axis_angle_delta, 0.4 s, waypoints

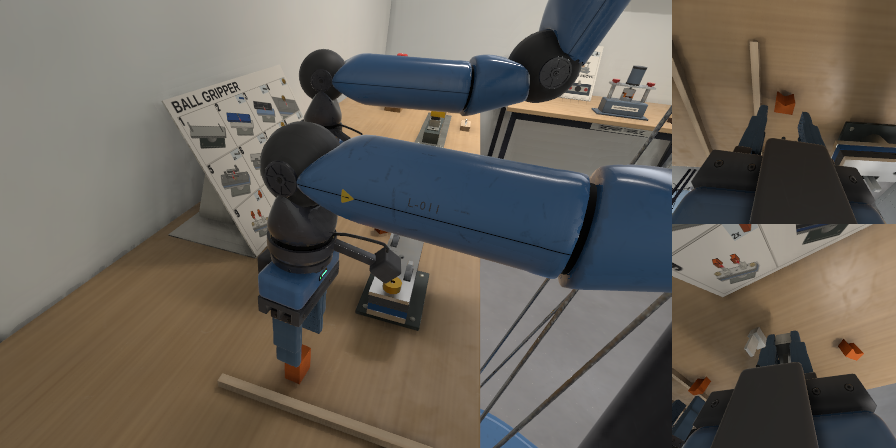R 490 -115 93, 1 0 -100, -22 -98 0, 20. L 407 166 70, 0 0 -100, -12 -99 0, 45. Base. Camera 292 459 426, 23 -82 -52, -95 -30 6

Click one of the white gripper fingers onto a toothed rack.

right position: -10.3 2.8 4.6; rotation: 0.02 0.04 1.00 8.3; gripper: 0.0
left position: 0.0 0.0 0.0; gripper: 4.6
